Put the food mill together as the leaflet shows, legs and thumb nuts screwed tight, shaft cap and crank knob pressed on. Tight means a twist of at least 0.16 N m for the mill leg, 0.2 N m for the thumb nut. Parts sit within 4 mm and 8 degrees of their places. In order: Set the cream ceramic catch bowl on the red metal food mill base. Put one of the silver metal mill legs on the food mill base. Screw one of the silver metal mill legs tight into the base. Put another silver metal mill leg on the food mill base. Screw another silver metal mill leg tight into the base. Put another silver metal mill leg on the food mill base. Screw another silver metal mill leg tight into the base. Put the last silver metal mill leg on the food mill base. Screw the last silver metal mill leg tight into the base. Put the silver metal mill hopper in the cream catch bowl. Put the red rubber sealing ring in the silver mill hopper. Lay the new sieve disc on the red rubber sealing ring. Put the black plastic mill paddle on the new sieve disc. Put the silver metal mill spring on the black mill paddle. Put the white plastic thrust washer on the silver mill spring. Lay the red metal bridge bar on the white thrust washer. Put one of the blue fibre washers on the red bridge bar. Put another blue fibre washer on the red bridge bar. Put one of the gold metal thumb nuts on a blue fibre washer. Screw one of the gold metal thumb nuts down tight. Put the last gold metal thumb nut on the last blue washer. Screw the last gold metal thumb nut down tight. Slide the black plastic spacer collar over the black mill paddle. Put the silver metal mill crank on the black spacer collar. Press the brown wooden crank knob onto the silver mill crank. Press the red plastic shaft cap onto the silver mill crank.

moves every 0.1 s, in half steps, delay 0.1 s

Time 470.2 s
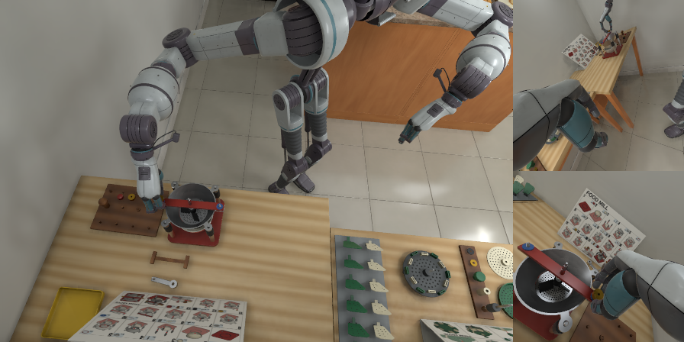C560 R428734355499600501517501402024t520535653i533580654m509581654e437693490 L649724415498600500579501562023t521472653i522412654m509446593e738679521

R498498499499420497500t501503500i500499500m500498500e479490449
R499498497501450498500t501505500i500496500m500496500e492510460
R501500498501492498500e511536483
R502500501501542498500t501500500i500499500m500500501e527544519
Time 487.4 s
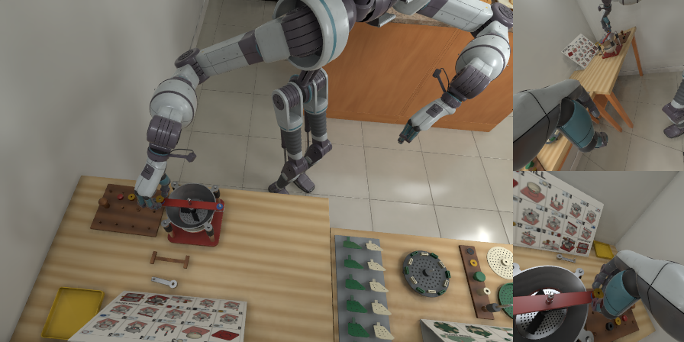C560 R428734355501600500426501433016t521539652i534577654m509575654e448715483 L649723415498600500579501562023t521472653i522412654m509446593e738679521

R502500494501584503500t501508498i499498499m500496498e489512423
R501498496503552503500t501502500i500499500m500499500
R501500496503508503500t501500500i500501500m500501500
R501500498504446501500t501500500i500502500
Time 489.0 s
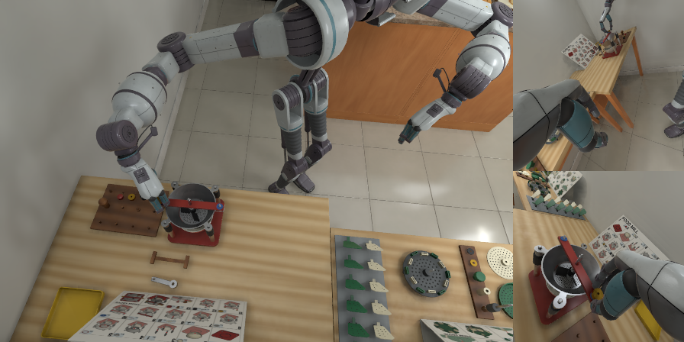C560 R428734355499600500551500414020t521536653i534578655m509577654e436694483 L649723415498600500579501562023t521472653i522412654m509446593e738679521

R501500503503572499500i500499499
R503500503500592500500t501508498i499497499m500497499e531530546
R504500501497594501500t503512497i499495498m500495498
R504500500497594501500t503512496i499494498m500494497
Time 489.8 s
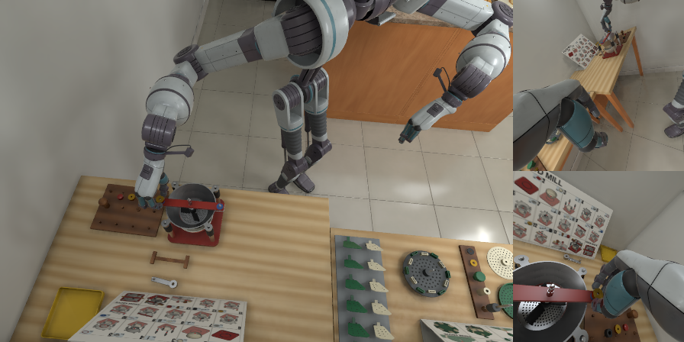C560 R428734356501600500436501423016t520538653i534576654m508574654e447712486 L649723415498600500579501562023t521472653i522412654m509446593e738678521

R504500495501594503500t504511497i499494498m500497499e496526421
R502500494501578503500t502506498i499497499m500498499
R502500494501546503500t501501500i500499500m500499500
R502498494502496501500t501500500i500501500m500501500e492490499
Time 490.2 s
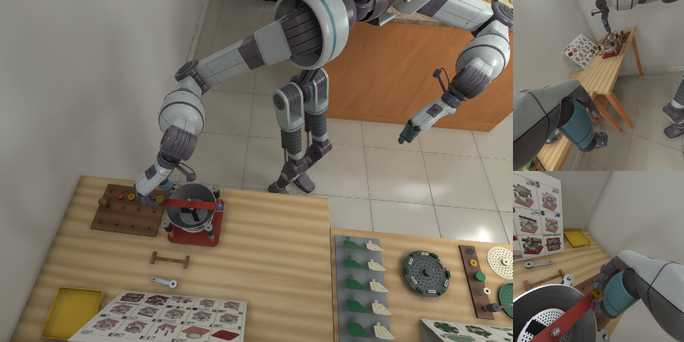C560 R428734355501600499406500465018t519537653i534576654m508575654e448718474 L649723415498600500579501562023t521472653i522412654m509446593e738679521

R501500498504436501500t501500500e483458560
R500500500502396501500t501500500i500502500m500500499 Le500498500
R499500504500388500500t501500500i500502500m500500499
R499496502496394499500t500497500i500504500m500503500
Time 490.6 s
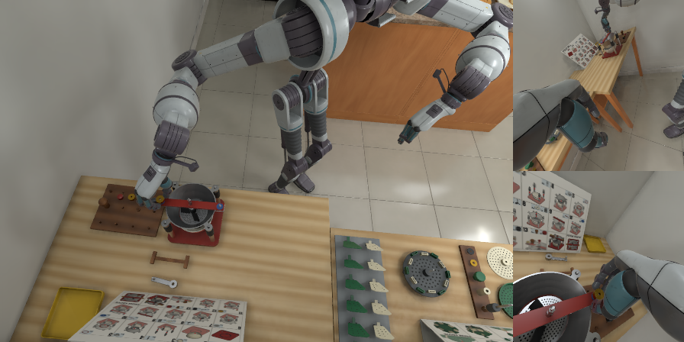C560 R428734355500600502439501421021t520536653i534578654m508577654e444707486 L650723415499600499579502562023t521472653i522412654m509446593e738678521

R497500503498400499500m500503500
R498498499497404497500t500498500m500503500
R498498499497408497500t501500500e474452494
R498500499499408497500m500502500
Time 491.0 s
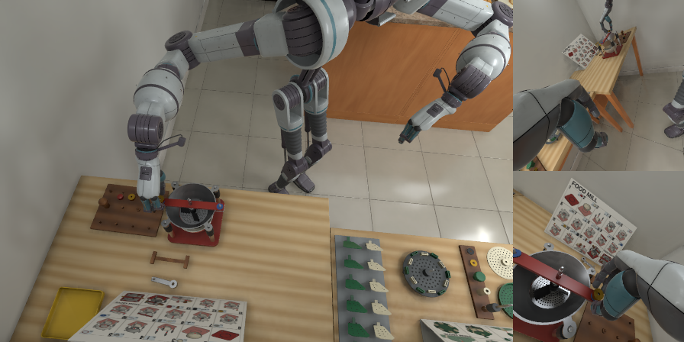C560 R428734355499600501501501400026t520533653i534581654m508580654e438695491 L649723415498600500579501562023t521472653i522412654m509446593e738678521

R496500499499408497500t501501500m501501501
R496500499500420496500t501504500i500498500m501499501e480492447
R499500497500450496500t501506500i500496500m501496500e494512461
R501500498501492498500i500496500m500495500e512536485
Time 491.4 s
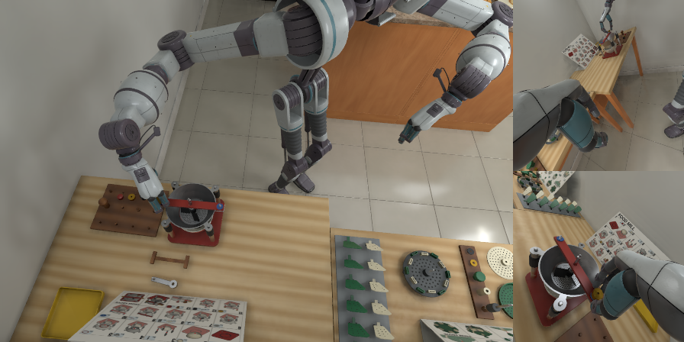C560 R427734355500600500551500414022t521537653i534579654m509579655e435693483 L649723415498600500579501562023t521472653i522412654m509446593e738678521

R502500501502542501500t501502500i499500500m500499500e526544516
R501500503502578501500t501506498i499499499m500499499
R503500503500592500500t502511497i499496499m500497498
R504500501498594499500t502513496i499494498m499495498e530532533
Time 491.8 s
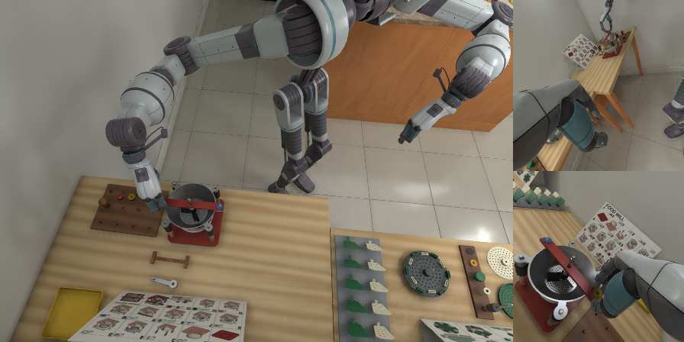C560 R427735356500600501512501401018t520539653i533579654m509577654e440699489 L649723415498600500579501562023t521472653i522412654m509446593e738678521

R505498498497596501500t503513496i499493498m499495498
R506498496499598502500t503512497i499492498e530556488 Le500502500
R506498496499600502500m500497499
R504498495499600502500
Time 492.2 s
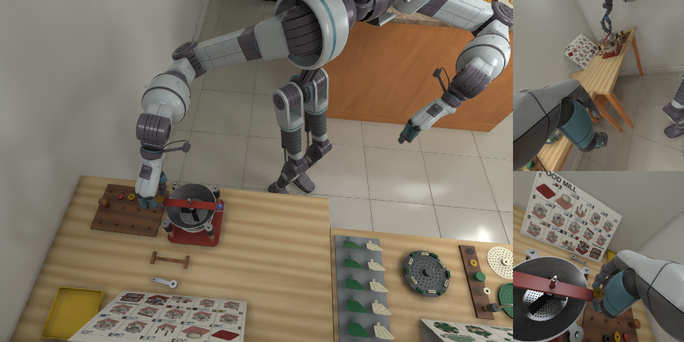C560 R428735356501600501447501415016t519539653i534578654m508575653e446710488 L649723415498600500579501562023t521472653i522412654m509446593e738679521

R502498494501598503500t504513497
R503498493501594503500e495526419
R503498493501570503500e487506433
R500498494503536503500e489498457
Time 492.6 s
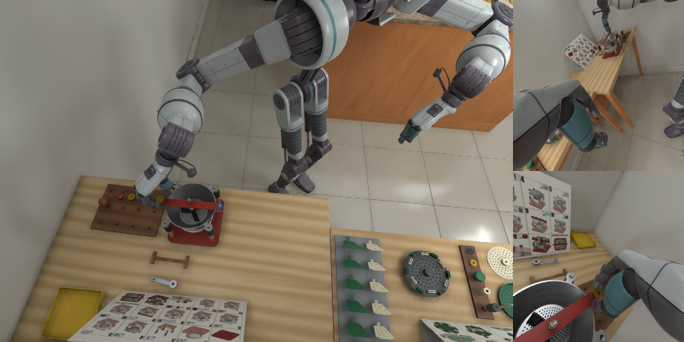C560 R429734355501600499408501461016t518539653i533577654m508575653e447717475 L649723415498600500579501562023t521472653i522412654m509446593e738679521

hold
Rt507513497i499496499
hold
R500500500500500500500t507512497m500498500
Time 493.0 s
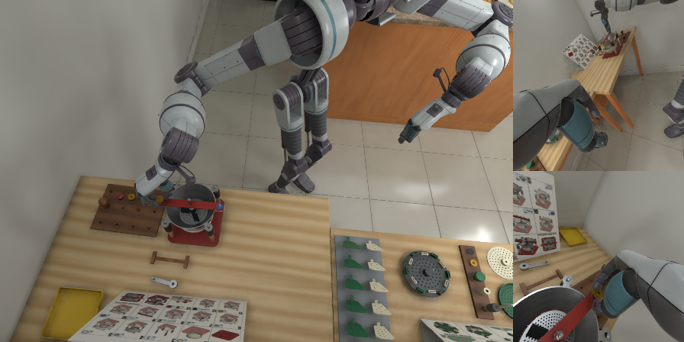C560 R429734355500600501406501465016t518539653i533577654m508575653e447717473 L649723415498600500579501562023t521472653i522412654m509446593e738679521

hold
hold
Ri499494498
R500500496t504510497i499495498m500499499
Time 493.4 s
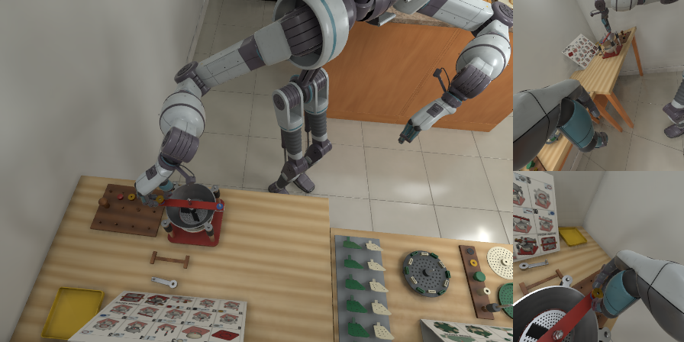C560 R429734356500600500406501465016t520539653i533578654m508574654e447717474 L649723415498600500579501562023t521472653i522412654m509446593e738679521

R500500494500502500500t501504499i500498499
R501500492499498502500t500499500i500501500m500501500
R502500494500458500500
R501500496502410501500t501500500i500502500m500502500
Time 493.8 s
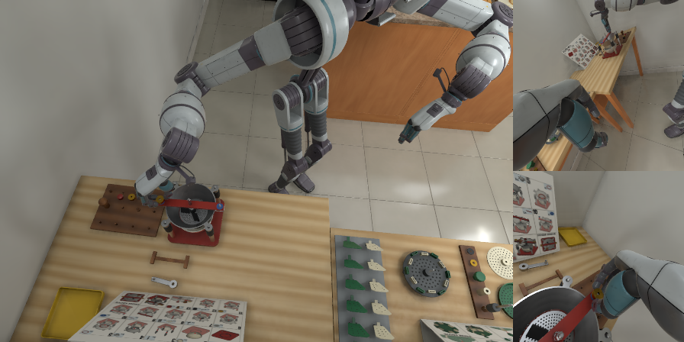C560 R429734355500600500409500458019t519537653i533578654m508576654e447716475 L649723415498600500579501562023t521472653i522412654m509446593e738679521

R499500502500388500500t501500500m500501500e484436597
R499498504498390499500t500498500i500503500m500503500
R497498503497396497500t500497499m500503500
R498498499497402497500t500497500
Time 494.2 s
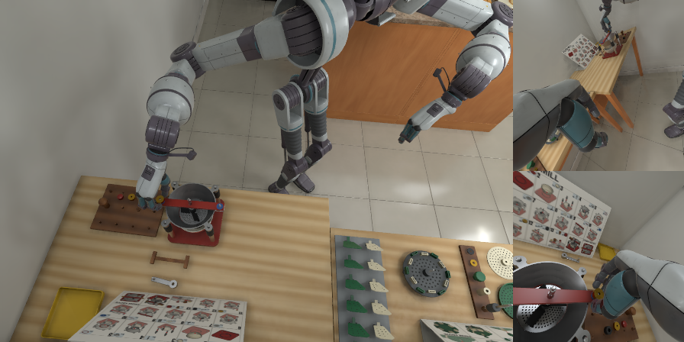C560 R428734355499600502462501407024t520535653i533581654m508579654e442702490 L649723415498600500579501562023t521472653i522412654m509446593e738679521

R496500499497406497500t500499500
R496500499499408497500m501502500e474460484
R496500499499408497500t501500500
R498500499499410497500t501501500m501501501
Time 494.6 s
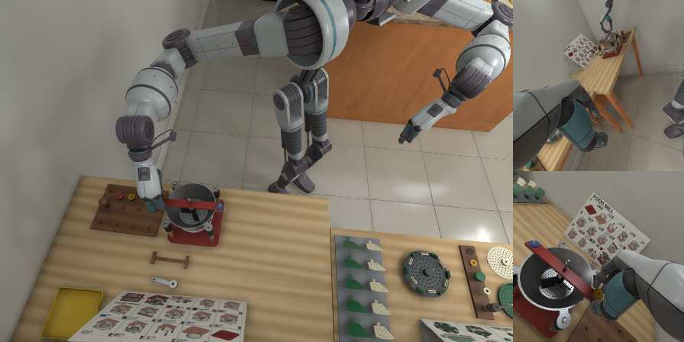C560 R428734355499600501525501403026t520534653i533582654m509581654e437693488 L649723415498600500579501562023t521472653i522412654m509446593e738679521

R499498497499434497500t501504500i500497500m500497501e485498456
Ri500496500e499518470
R500500500501520498500t501504500m500495500e520542499
R501500503503562499500t501500500i500501500m500499500
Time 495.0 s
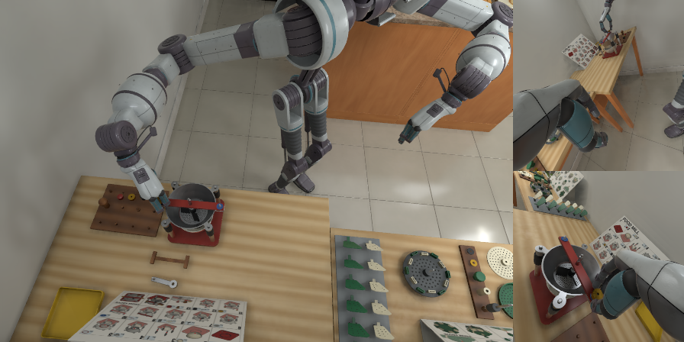C560 R427734355500600500547500412021t521537653i533579654m509578655e437696483 L649723415498600500579501562023t521472653i522412654m509446593e738679521

R503500503500588500500t501504499i500500499m500499499e532532549
R504500501499594502500t501509498i499497499m500497498
R504500500497594501500t501513497i499494499m500494498e533542521
R503500497499596502500t501511497
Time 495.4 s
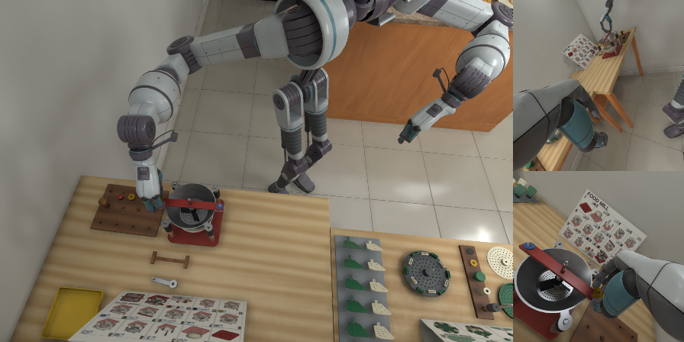C560 R428734356500600501487501401017t521540653i533578654m509576654e442703490 L650723415498600500579501562023t521472653i522412654m509446593e738679521

R503500497499600502500t502511497i499494499m499494498
R503500497499602502500t502512497i499494499e524560456
R504500495499600502500
R502500494501596503500m500495498e504540422
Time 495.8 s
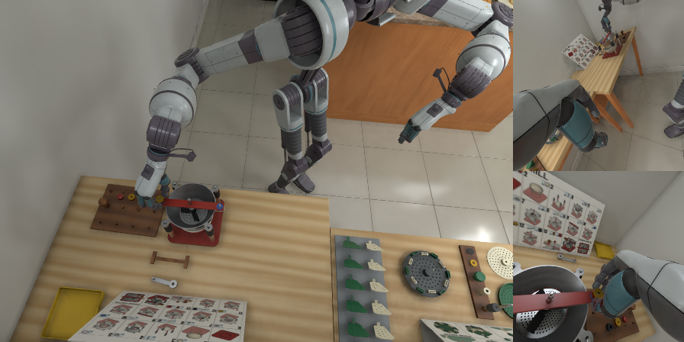C560 R428734355501600500427501431016t520540653i533577654m508575654e448715483 L649723415498600500579501562023t521472653i522412654m509446593e738678521

R502500494501586503500t502509498i500496499m500496499e494520422
R502500494501556503500t501503500i500499500m500499500
R501500496503514503500t501500500i500501500m500501500
R501502498504452501500t502500500i500502500
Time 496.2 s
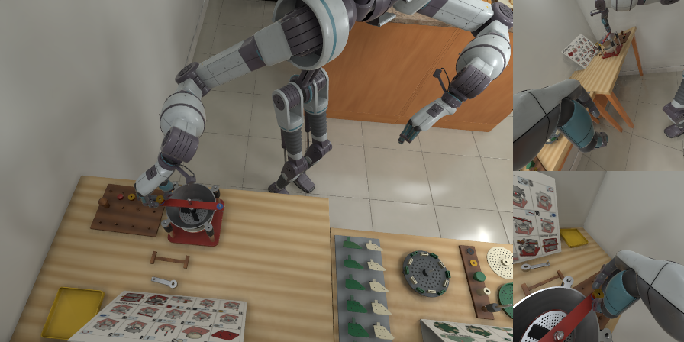C560 R429734355500600500407500464018t519538653i533577655m508576654e447718473 L649723415498600500579501562023t521472653i522412654m509446593e738679521

R500502500502404501500t502499500i500502500m500501500e485444589
R499500504500388500500i500502500m500501500
R497498503498392499500t500498500i500503500m500502500
R497500501499398497500t500498499i500502500m500502499
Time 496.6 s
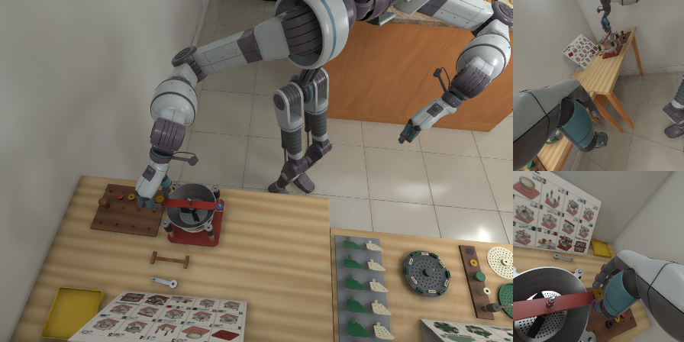C560 R428735355499600502450501414022t521537653i533580654m508579654e443705488 L649723416498600500579501562023t521472653i522412654m509446593e738678521

R496498499497404497500
R496498499497406497500m500502500e475450503
R496498500497408497500t500499501
R498500499499408497500i500501500m501502501
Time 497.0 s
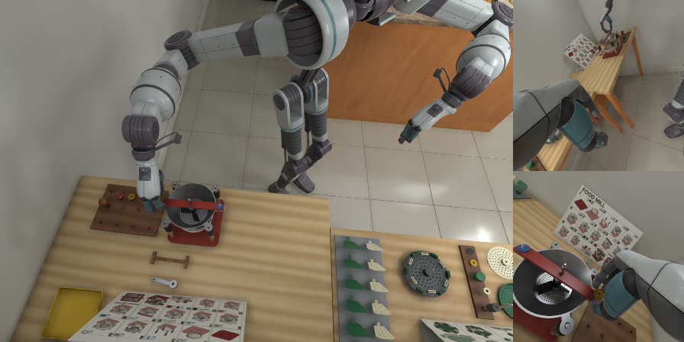C560 R428734355499600501513501401025t521535653i533581654m508580654e438694490 L649723415498600500579501562023t521472653i522412654m509446593e738679521

R498500499499414497500t501500501i500499500m501500501
R499500497501440498500t501504500i500496500m501496501e488504454
R499500497501478498500t501506500e505528472
R502500501501528498500t500502500i501500500m500499500e523544507
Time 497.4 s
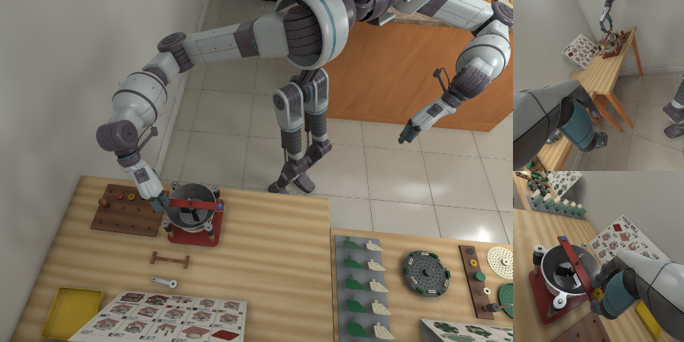C560 R428735355500600500552500414021t521537653i533578655m509578655e436695483 L649723415498600500579501562023t521472653i522412654m509446593e738679521

R501498503501568498500t501505498i500499499m500499498
R503500503500590500500t501511497i499497499m499497498e531530546
R504500501499596502500t502514496i499495498m499495498
R505500498499596502500t502512497i499494499e531542520
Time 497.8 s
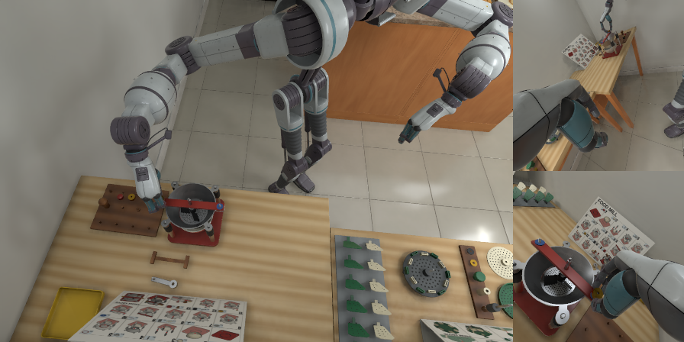C560 R428735356500600501500501400017t520540653i534579654m509577653e441701490 L649723415498600500579501562023t521472653i522412654m509446593e738679521

R506500496499596502500t503512497i499493499m500496499
R504500495499600502500
R504500495499602502500i499494498e523562451
R504500495499598502500
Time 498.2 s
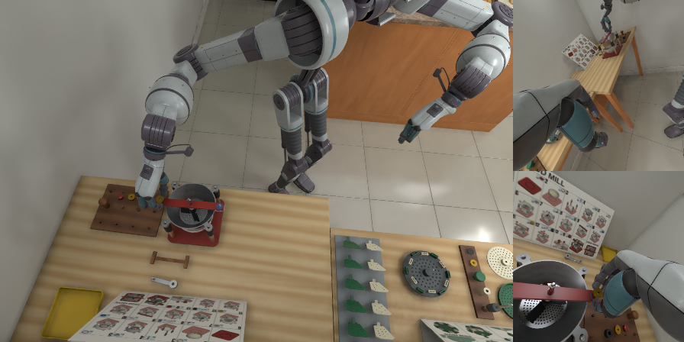C560 R428734356501600500437501422016t519539653i534577655m509576653e447712486 L649723415498600500579501562023t521472653i522412654m509446593e738679521

R505500493501594503500e501534419
R503500493501580503500t503508498i499497499m500498499e492514422
R500500494501550503500t501501500i500499500m500499500e490502449
R500500496503502503500t500499500i500501500m500500499
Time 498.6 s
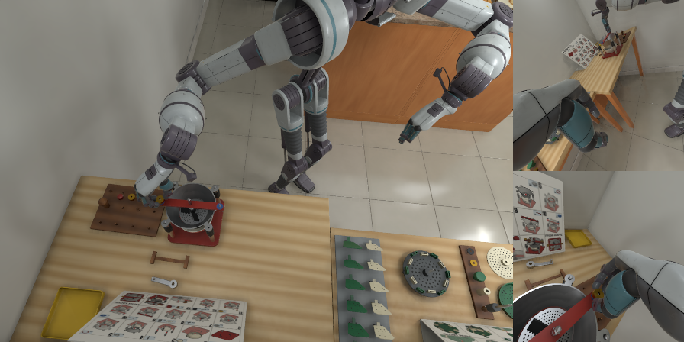C560 R429734355501600499406500465017t519539653i533577654m509576654e448718474 L649723415498600500579501562023t521472653i522412654m509446593e738679521

R501500498504442501500m500501500
R500500500502400501500t501500500i500502500
R499500504500388500500t501499500i500502500m500501500
R497498503498392499500t500498500i500503501m500503500
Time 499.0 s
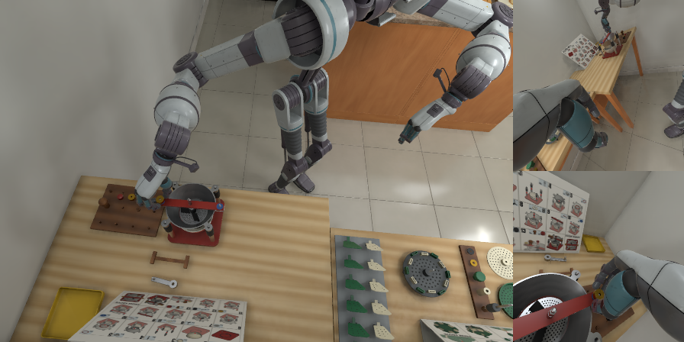C560 R428735355499600502438501422021t519537653i534579654m508578654e445709486 L649723415498600500579501562023t521472653i522412654m509446593e738679521

R497498501497398497500
R496498499497404497500i500502500
R496500500497408497500t501499500
R497500501499410497500m500501501
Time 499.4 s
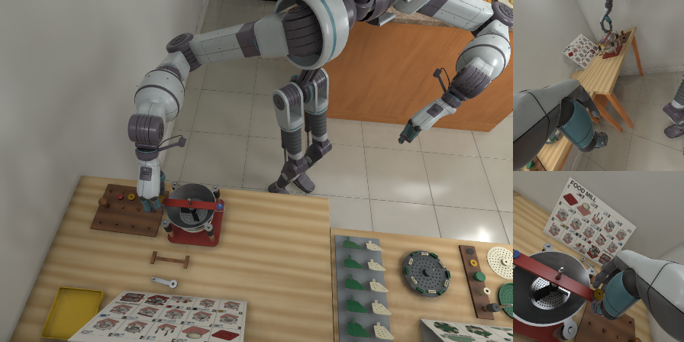C560 R428734355499600501500501400025t519535653i533581654m508580654e439696491 L649723415498600500579501562023t521472653i522412654m509446593e738679521

R498500499499408497500t502499500
R499500497499418497500t502503500i500499500m501499500e479490449
R499500497500446496500t501505500i500496500m501495500e491510456
R501500498501488498500e510534480
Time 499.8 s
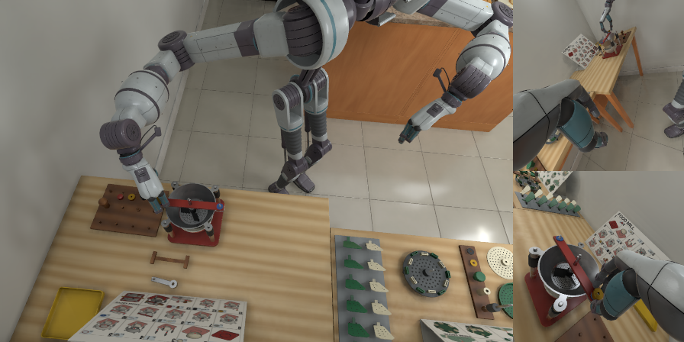C560 R428735355499600500551500414022t521537653i534580654m509579654e435693483 L649723415498600500579501562023t521472653i522412654m509446593e738679521

R500498500503538499500t500499500i500496500e523540513
R501498503502574501500t500503499i499500500m500500499
R503500503500592500500t501509497i499498499m499498498e531530546
R504500501497596501500t502515496i499496498m499496498
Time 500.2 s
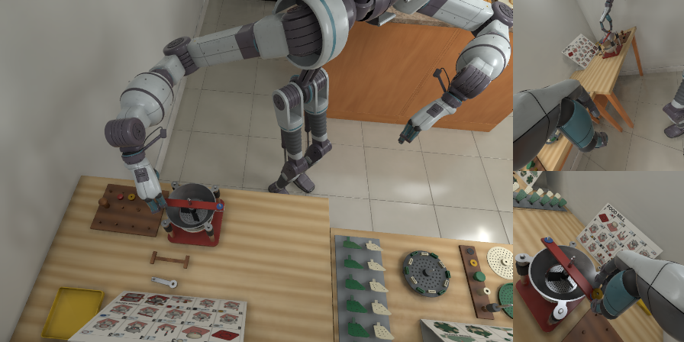C560 R428735356500600501513501401019t521538653i533579654m509577654e440700488 L649723415498600500579501562023t521472653i522412654m509446593e738679521

R504500500497596501500t502513497e533546515
R503500497499596502500i500495499m500495499
R504500495499600502500i499494499
R502500494499602502500
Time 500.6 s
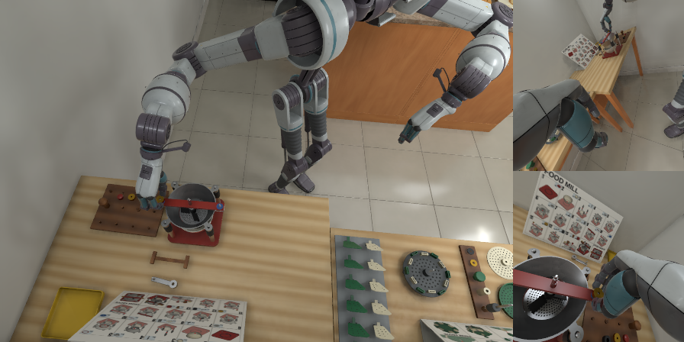C560 R428735356501600501449501414016t520540652i534578654m509576654e446710488 L649723415498600500579501562023t521472653i522412654m509446593e738679521

R502500494499598502500
R502500494501594503500e500532416
R502500494501574503500
R502500494503540503500e490500455
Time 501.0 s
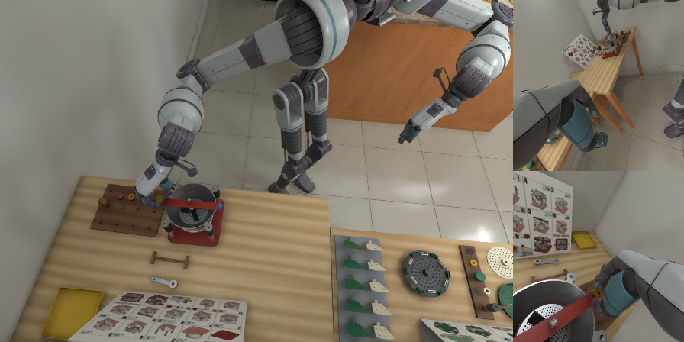C560 R429734355501600499408500460016t519540653i533577654m509576654e448718475 L649723415498600500579501562023t521472653i522412654m509446593e738679521

hold
Rt505512497
hold
R500500496500500500500t504509498i500497499m500497499
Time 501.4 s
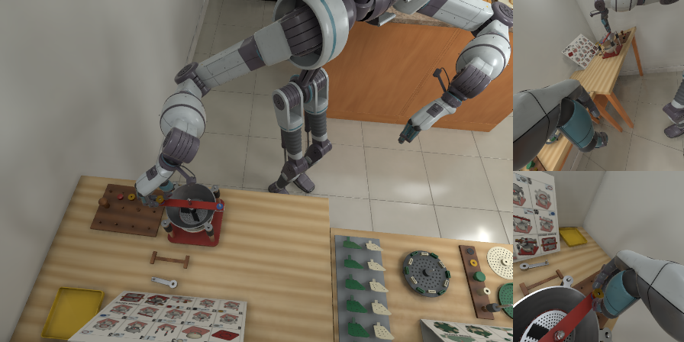C560 R429734355500600500406500465016t519540653i533577654m509576654e447717473 L649723415498600500579501562023t521472653i522412654m509446593e738679521

R500500496500502500500t501503499i500499499m500499499
R500500496500496500500t499500500i500501500m500501500
R500502496500454500500t500499500
R499502497500408500500i500501500m500501500e488450586
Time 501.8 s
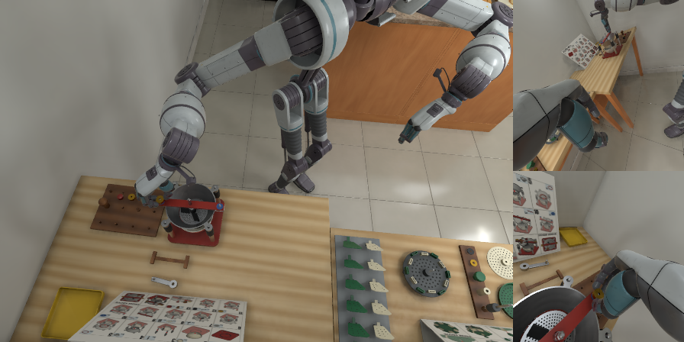C560 R429735355500600501410500456019t518538653i533578654m509577654e447717475 L649723415498600500579501562023t521472653i522412654m509446593e738679521

R499500504500388500500t501500500i500502500m500501500
R498498506498390499500t500499500i500503500m500502500
R497500503498396499500t499499499i500502500m500502499
R496498500497402497500m500502500
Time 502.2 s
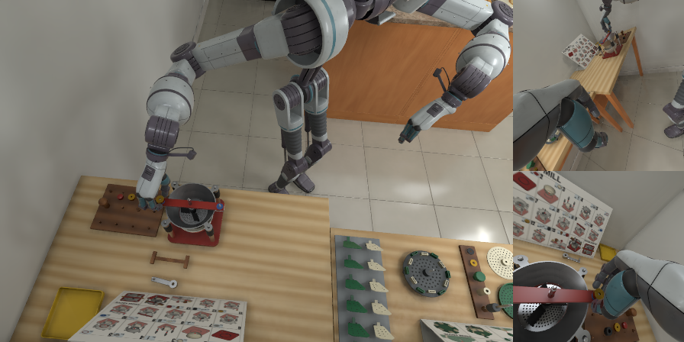C560 R428735355499600502464501407023t519536653i533580654m509579654e442702490 L649723415498600500579501562023t521472653i522412654m509446593e738678521

R496498499497406497500t500499500e476448508
R496500500499408497500t501499501m500501501
R498500499499410497500t502499501i500501501
R499498497500412496500t502500500m501500500e475484448
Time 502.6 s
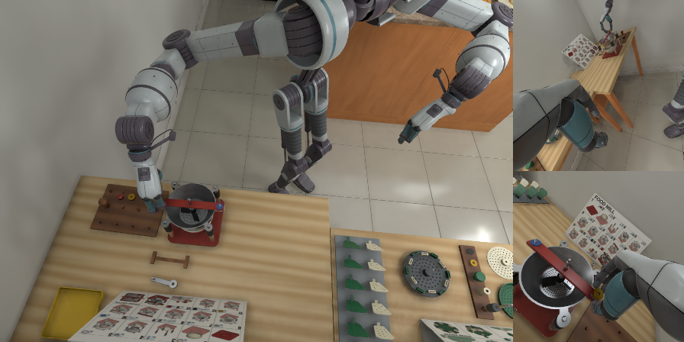C560 R428735356498600501526501404025t520535653i533581654m509581654e437693489 L649723415498600500579501562023t521472653i522412654m509446593e738679521

R499498497500438496500t502504500i500497500m500496500e487504452
R499500497501472498500t501502500i500499500m500499500e502524468
R500500500500524500500t501506499i500497499m500498499e522542504
R501500503502566501500t500499500i500497500m500498500
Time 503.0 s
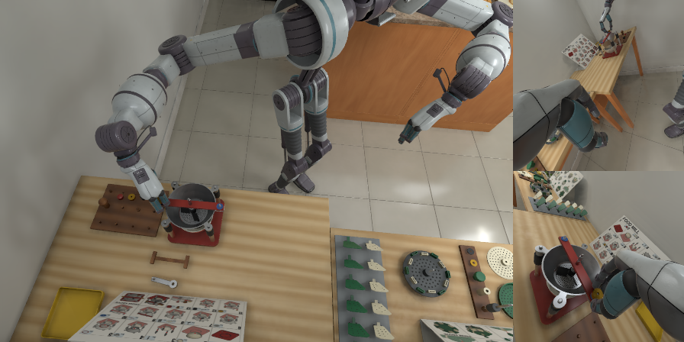C560 R427735355500600500546500411022t521537653i533579655m509579654e437697483 L649723415498600500579501562023t521472653i522412654m509446593e738678521

R503500503500590500500t500502500i500498500m500499500e531530546
R506498502500594500500t501507498i499496499m500497499
R504500500497594501500t502513497i499494498m500495498e531540520
R503502497499596502500t502513496m500494497
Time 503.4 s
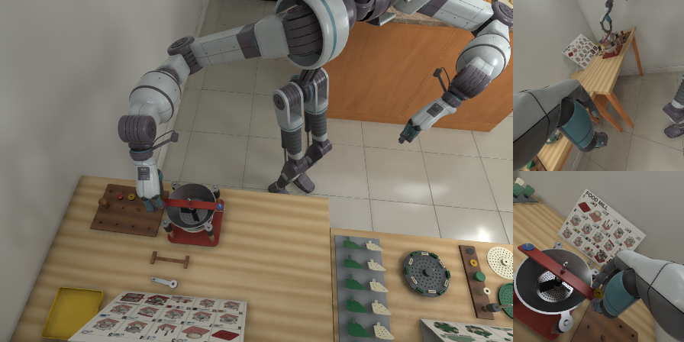C560 R428735356501600501486501401017t521540652i533577654m509578654e443703490 L650723415498600500579501562023t521472653i522412654m509446593e738679521

R501500496499600502500i499494498m500494498e531562476
R501500496499602502500
R501500496499600502500
R502500494501596503500e501532421
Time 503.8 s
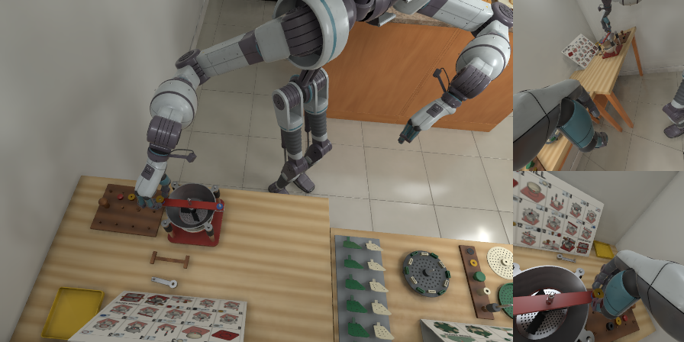C560 R429735355501600500426501433016t521540652i533576654m509577654e448715483 L650723415498600500579501562023t521472653i522412654m509446593e738679521

R500500494501582503500t501508498i500497499m500497499e492516426
R500498496503552503500t501502500i500499500m500499500
R501500498503508503500t501500500i500501500m500501500
R501502498504448501500t502500500i500502500
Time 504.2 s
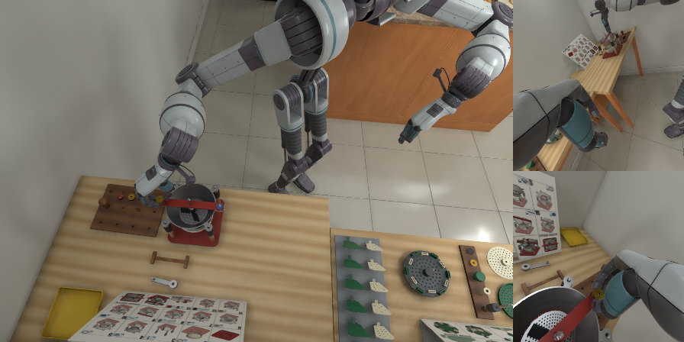C560 R429735355500600500407500464018t520538653i534576654m509577654e448718473 L649723415498600500579501562023t521472653i522412654m509446593e738679521

R500500500502402501500t501500500i500502500m500501500e484444590
R499498504500388500500t501499500i500502500m500501500
R496498505496392499500
R497500503497398497500i500501500m500501499
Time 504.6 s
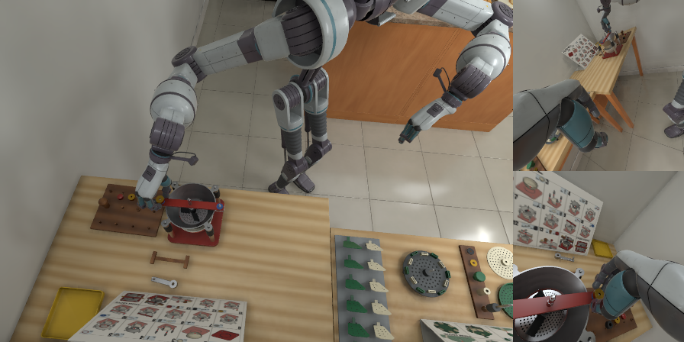C560 R429735355499600502451501413022t521536653i534579654m509579654e443706488 L649723415498600500579501562023t521472653i522412654m509446593e738678521

R496500500497404497500t500500499
R498500499499408497500t500501500e473448503
R496498499499410497500
R496498499499408497500
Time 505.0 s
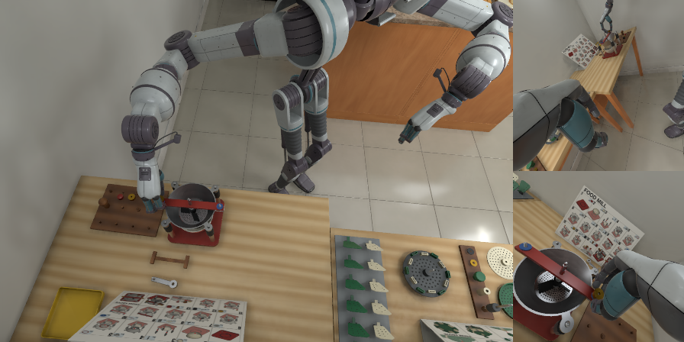C560 R428735356498600501514502401022t521537653i534579654m509580653e438694490 L649724415498600500579501562023t521472653i522412654m509446593e738679521

R497498497500416496500t500498501i500500501m500501502
R499500497500444496500i500502501m500498502e490508455
R501500498501482498500m500497501e509536476
R501500503500532500500t500504499i500498499m500499499e526548510
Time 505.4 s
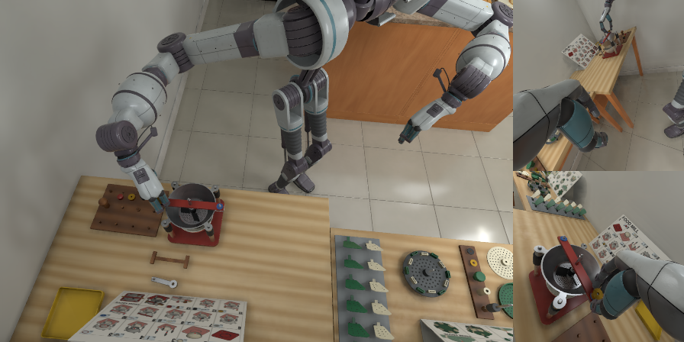C560 R427735355500600500551500414024t521535654i534581655m509578655e436695483 L649723415499600500579501562023t521472653i522412654m509446593e738678521

R501500503502572501500t501511498i499494499m500498498
R503498503500592500500t500504500i500496500m500498500e531528548
R504500501500594500500t501502500i500499500m500498500
R504500500497594501500t502506498i499497498m500497499e531542519
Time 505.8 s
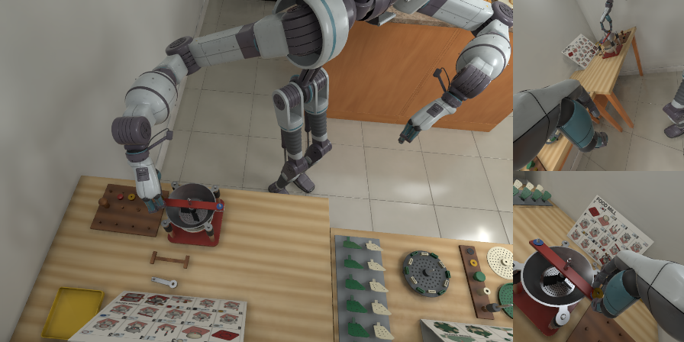C560 R428735356500600501499501400019t520538653i534579655m509577654e442702490 L649724415498600500579501562023t521472653i522412654m509446593e738679521

R503500497499598502500t503512496i499494497m499494497
R503500497499602502500i499494498e531564471
R504500495499602502500t503512497
R504498495499598504500m500495499
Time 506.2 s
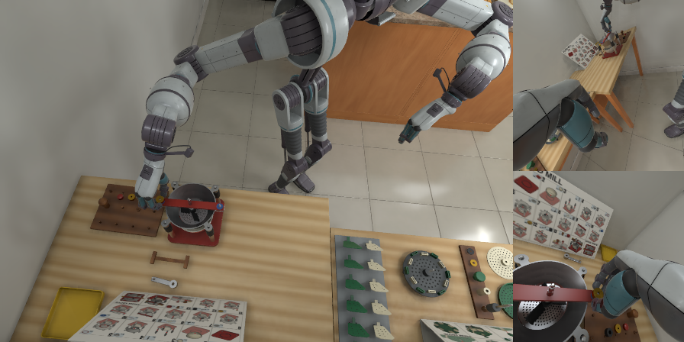C560 R428735356501600500436501423017t521539652i533578654m508575653e448713485 L649723415498600500579501562023t521472653i522412654m509446593e738678521

R503498493501594503500e499530420
R503498493501578503500t502507498i500497499m500498499e490512427
R502498494501546503500t500501500i500499500m500500499e489500451
R502500494501496503500t501500500i500501500
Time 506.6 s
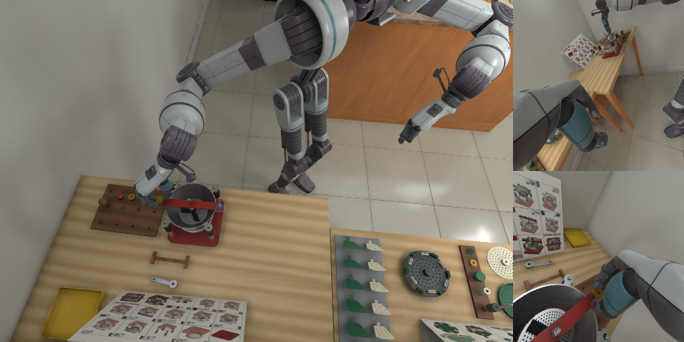C560 R429735355501600499406500465018t519538653i534577654m508576653e448718473 L649723415498600500579501562023t521472653i522412654m509446593e738679521

R501500498504436501500t501500500i500502500m500501500
R499500502502396501500t502500500i500502500m500501500e484440590
R499498504500388500500t501500500i500502500m500501500
R497498503498394499500i500501500
